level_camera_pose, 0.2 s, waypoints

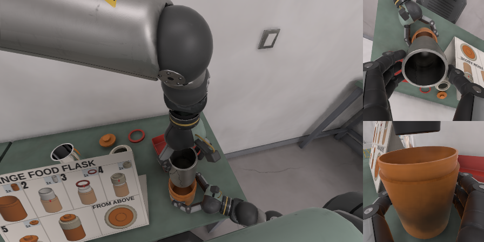R 5 593 205, -91 8 39, 40 0 92, 94, tips 0 -59 145, 23 52 147, 0 53 147, -23 53 147. L 6 364 208, 0 100 0, -83 0 -56, 77, tips 0 50 145, 23 -39 146, 0 -45 147, -23 -39 146. Base. Camera 657, 0 73 68, 100 0 0
R501648301409508539540500592094t500500500i500500500m500500500r500500500 L501591302500600500417500444077t500500500i500500500m500500500r500500500 B500500500

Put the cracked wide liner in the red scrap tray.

R501648301409509539540500592079t500537499i500483500m500481500r500482500 L500590309500600500417500444063t500481499i500507499m500514499r500510499
